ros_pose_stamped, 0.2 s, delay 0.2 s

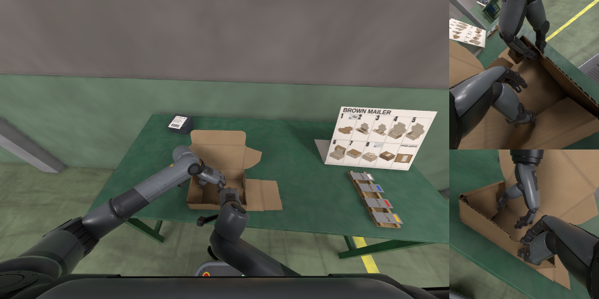R 357 -6 61, 3 0 -100, 100 -2 3, 0, tips 17 37 123, 24 50 124, 6 52 124, -13 52 121. L 445 61 39, 1 10 -99, 3 99 10, 57, tips 16 -10 124, 27 -84 125, 6 -84 125, -16 -84 121. Base. Head 0 49. Camera 127 -1 667, 66 0 -75, 0 -100 0
right_pose: {position: {x: 0.3572, y: -0.0063, z: 0.0613}, orientation: {x: 0.715, y: 0.699, z: 0.012, w: 0.010}}
right_gripper: {position: 0.0000}
right_thumb: {thumb_x: 0.0170, thumb_y: 0.0374, thumb_z: 0.1229}
right_index: {index_x: 0.0238, index_y: 0.0505, index_z: 0.1242}
right_middle: {middle_x: 0.0056, middle_y: 0.0520, middle_z: 0.1244}
right_ring: {ring_x: -0.0130, ring_y: 0.0517, ring_z: 0.1210}
left_pose: {position: {x: 0.4449, y: 0.0611, z: 0.0386}, orientation: {x: 0.016, y: 0.998, z: 0.052, w: 0.002}}
left_gripper: {position: 0.0574}
left_thumb: {thumb_x: 0.0164, thumb_y: -0.0101, thumb_z: 0.1240}
left_index: {index_x: 0.0269, index_y: -0.0839, index_z: 0.1249}
left_middle: {middle_x: 0.0056, middle_y: -0.0840, middle_z: 0.1246}
left_ring: {ring_x: -0.0159, ring_y: -0.0842, ring_z: 0.1210}
base: {forward: 0.0000, left: 0.0000, turn_left: 0.000}
head: {pan: -0.002, tilt: 0.852}

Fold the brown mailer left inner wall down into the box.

right_pose: {position: {x: 0.3571, y: -0.0063, z: 0.0564}, orientation: {x: 0.714, y: 0.700, z: 0.008, w: 0.008}}
right_thumb: {thumb_x: 0.0219, thumb_y: 0.0648, thumb_z: 0.1100}
right_index: {index_x: 0.0218, index_y: 0.0291, index_z: 0.1125}
right_middle: {middle_x: 0.0056, middle_y: 0.0490, middle_z: 0.1224}
right_ring: {ring_x: -0.0130, ring_y: 0.0487, ring_z: 0.1200}
left_pose: {position: {x: 0.4443, y: 0.0601, z: 0.0335}, orientation: {x: 0.016, y: 0.998, z: 0.057, w: 0.002}}
left_gripper: {position: 0.0960}
left_thumb: {thumb_x: 0.0171, thumb_y: 0.0230, thumb_z: 0.1165}
left_index: {index_x: 0.0285, index_y: -0.1025, index_z: 0.1250}
left_middle: {middle_x: 0.0056, middle_y: -0.1020, middle_z: 0.1246}
left_ring: {ring_x: -0.0179, ring_y: -0.1022, ring_z: 0.1210}
head: {pan: -0.005, tilt: 0.854}
